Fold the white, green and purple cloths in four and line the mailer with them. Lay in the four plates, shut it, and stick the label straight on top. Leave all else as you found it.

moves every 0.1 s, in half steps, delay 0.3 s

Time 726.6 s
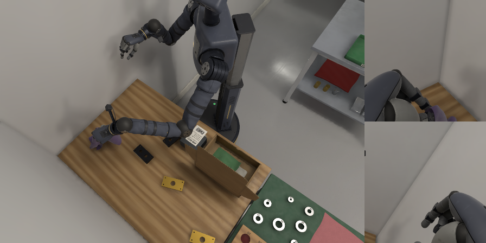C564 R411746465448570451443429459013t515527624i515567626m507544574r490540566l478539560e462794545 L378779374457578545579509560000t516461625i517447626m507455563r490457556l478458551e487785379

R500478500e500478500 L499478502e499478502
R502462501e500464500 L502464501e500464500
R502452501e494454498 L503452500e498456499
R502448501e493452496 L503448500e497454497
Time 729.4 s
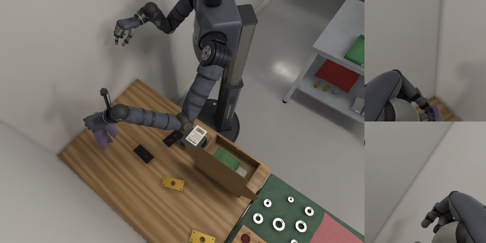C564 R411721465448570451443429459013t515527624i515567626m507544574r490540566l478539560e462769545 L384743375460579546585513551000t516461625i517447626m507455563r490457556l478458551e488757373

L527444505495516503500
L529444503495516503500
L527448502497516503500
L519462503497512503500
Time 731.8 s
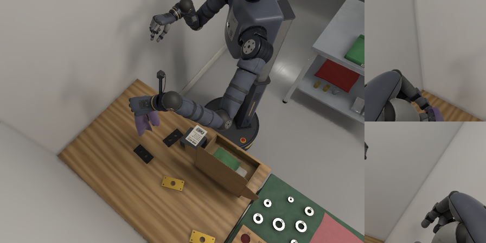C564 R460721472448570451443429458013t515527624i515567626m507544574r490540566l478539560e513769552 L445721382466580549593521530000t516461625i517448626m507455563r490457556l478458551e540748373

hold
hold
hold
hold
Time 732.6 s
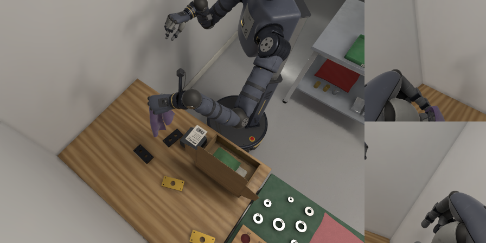C564 R472721473449570451443429458013t515527624i515567626m507544574r490540566l478539560e523769553 L457722384466580549593520530000t516461625i517448626m507455563r490457556l478458551e550748374

hold
hold
hold
hold
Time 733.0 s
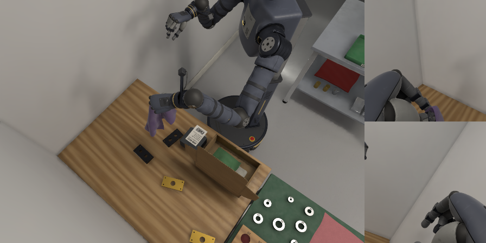C564 R472721473448570451443429458013t515527624i515567626m507544574r490540566l478539560e523769554 L458721384466580549593521530000t516461625i517448626m507455563r490457556l478458551e550748374

hold
hold
hold
hold
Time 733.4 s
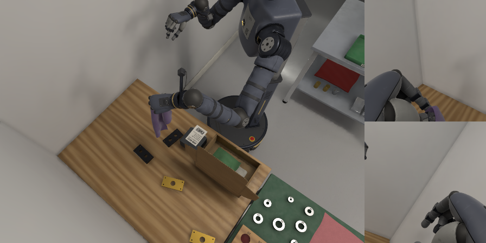C564 R473721473448570451443429458013t515527624i515567626m507544574r490540566l478539560e523769554 L458721384466580549593521530000t516461625i517448626m507455563r490457556l478458551e550748374

hold
hold
hold
hold
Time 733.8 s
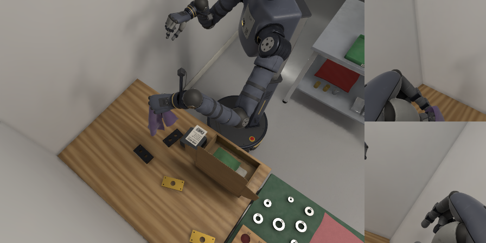C564 R472721473449570451443429458013t515527624i515567626m507544574r490540566l478539560e523769554 L458721384466580549593521530000t516461625i517448626m507455563r490457556l478458551e550748374

hold
hold
hold
hold
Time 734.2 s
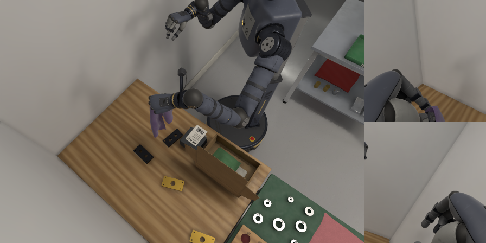C564 R472721473449570451443429458013t515527624i515567626m507544574r490540566l478539560e523769554 L458721384466580549593521530000t516461625i517448626m507455563r490457556l478458551e550748374

hold
hold
hold
hold
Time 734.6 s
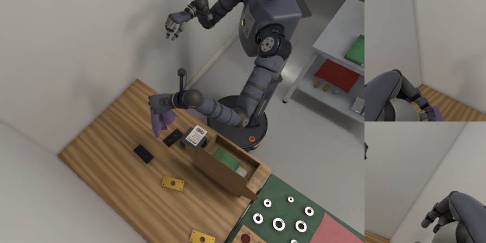C564 R472721473448570451443429458013t515527624i515567626m507544574r490540566l478539560e523769554 L458721384466580549593521530000t516461625i517448626m507455563r490457556l478458551e550748374

hold
hold
hold
hold
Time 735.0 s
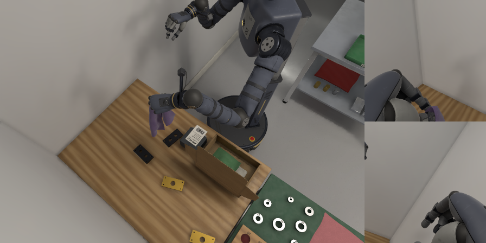C564 R472721473449570451443429458013t515527624i515567626m507544574r490540566l478539560e523769554 L458721384466580549593521530000t516461625i517448626m507455563r490457556l478458551e550748374

hold
hold
hold
hold
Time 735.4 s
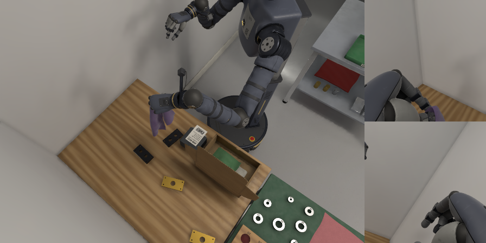C564 R472721473449570451443429458013t515527624i515567626m507544574r490540566l478539560e523769554 L458721384466580549593521530000t516461625i517448626m507455563r490457556l478458551e550748374

hold
hold
hold
hold
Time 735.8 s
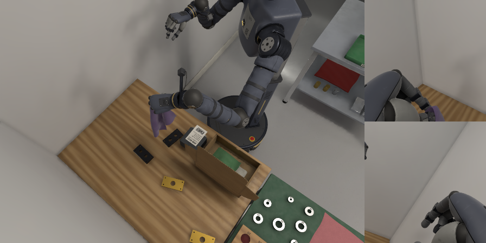C564 R472721473449570451443429458013t515527624i515567626m507544574r490540566l478539560e523769554 L458721384466580549593521530000t516461625i517448626m507455563r490457556l478458551e550748374

hold
hold
hold
hold
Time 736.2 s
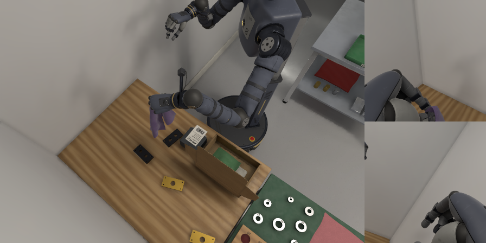C564 R472721473449570451443429458013t515527624i515567626m507544574r490540566l478539560e523769554 L458721384466580549593521530000t516461625i517448626m507455563r490457556l478458551e550748374

hold
hold
hold
hold
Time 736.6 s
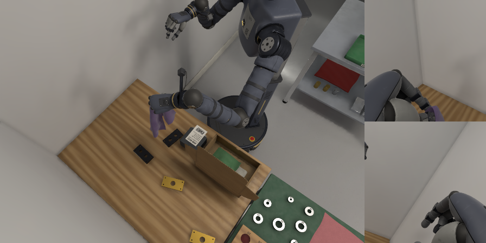C564 R472721473449570451443429458013t515527624i515567626m507544574r490540566l478539560e523769554 L458721384466580549593521530000t516461625i517448626m507455563r490457556l478458551e550748374

hold
hold
hold
hold
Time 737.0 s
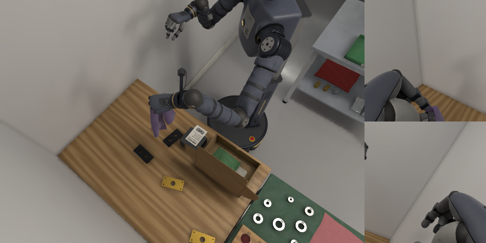C564 R472721473449570451443429458013t515527624i515567626m507544574r490540566l478539560e523769554 L458721384466580549593521530000t516461625i517448626m507455563r490457556l478458551e550748374

hold
hold
hold
hold
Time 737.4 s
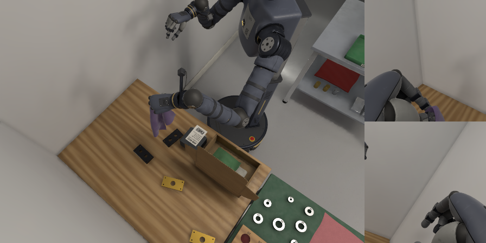C564 R472721473449570451443429458013t515527624i515567626m507544574r490540566l478539560e523769554 L458721384466580549593521530000t516461625i517448626m507455563r490457556l478458551e550748374

hold
hold
hold
hold
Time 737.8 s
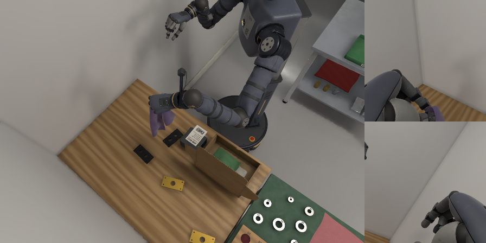C564 R472721473449570451443429458013t515527624i515567626m507544574r490540566l478539560e523769554 L458721384466580549593521530000t516461625i517448626m507455563r490457556l478458551e550748374

hold
L497500503 B500500501
R501500498 L496500505 B500500503
R501500496500498500500 L496498505500502500500 B500500506
R502500491 L496498505 B500500508
R502500491500498500500 L496500507 B500500510
